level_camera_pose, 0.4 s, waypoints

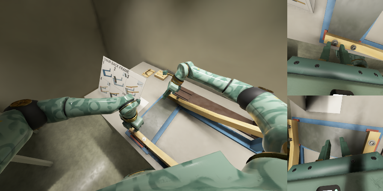R 141 485 420, -40 91 -11, 32 25 91, 27. L -51 515 215, 7 100 -2, 81 -7 -58, 25. Base. Head -14 49. Camera 611, 0 75 66, 100 0 0
R535621355460591489532525591027 L487629304507600498581493442025 B500500500 E500500

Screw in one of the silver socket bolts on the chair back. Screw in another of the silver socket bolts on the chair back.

R547630373492600498566507575027 L488631303502600500583498444025
